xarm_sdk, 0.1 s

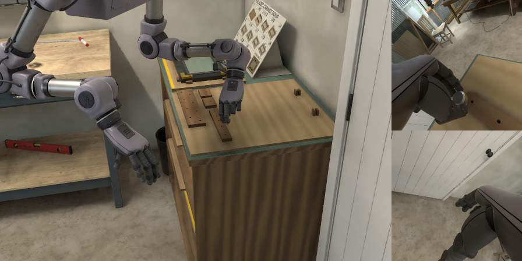R 256 -318 173, -1 -10 -100, 100 5 -2, 96, tips 15 -12 123, 26 105 124, 5 106 125, -16 106 122, -40 102 103. L 295 175 90, 0 0 -100, -17 99 0, 21, tips 15 -26 124, 22 -63 126, 5 -62 125, -12 -42 56, -28 -40 51. Base. Camera 857 -1071 843, -42 75 -51, 89 46 -4
right.set_servo_cartesian([256.3, -317.6, 173.2, -179.1, 5.5, 92.8])
right.set_gripper_position(850)
right.move_thumb(15.0, -12.0, 123.1)
right.move_index(25.9, 105.4, 124.4)
right.move_middle(5.0, 106.2, 125.3)
right.move_ring(-16.1, 106.2, 121.7)
right.move_little(-39.7, 102.0, 103.2)
left.set_servo_cartesian([294.5, 175.2, 90.0, 179.9, 0.0, -170.3])
left.set_gripper_position(190)
left.move_thumb(14.8, -26.0, 124.4)
left.move_index(21.9, -62.9, 125.5)
left.move_middle(5.0, -61.9, 125.2)
left.move_ring(-11.7, -42.0, 55.7)
left.move_little(-27.6, -39.5, 51.4)
base.move(0.0, 0.0, 0.0)

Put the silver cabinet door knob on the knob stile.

right.set_servo_cartesian([256.7, -317.8, 173.3, -179.1, 5.5, 92.8])
right.move_thumb(15.0, -11.9, 123.1)
left.set_servo_cartesian([294.7, 175.0, 90.1, 179.9, -0.1, -170.3])
left.set_gripper_position(58)
left.move_thumb(15.9, -36.0, 122.3)
left.move_index(20.9, -56.9, 123.9)
left.move_middle(5.0, -57.3, 123.8)
left.move_ring(-11.6, -42.0, 55.6)
left.move_little(-27.4, -39.6, 51.3)
base.move(10.4, 1.9, 3.3)
